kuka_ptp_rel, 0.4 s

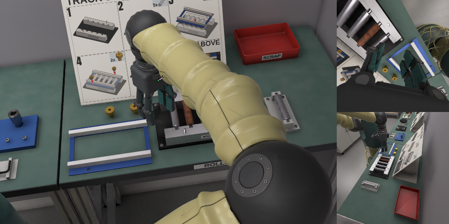R joints 131 25 68 113 124 75 -17, 585 35 956, -1 1 -100, -100 -5 1, 51. Torso joints 430. Camera 219 -543 1700, 38 55 -74, 77 -63 -7

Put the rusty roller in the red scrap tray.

PTP_REL {A1 0.69, A2 -1.34, A3 -3.30, A4 -4.32, A5 1.00, A6 -0.48, A7 10.23}
GRIP(55.2)
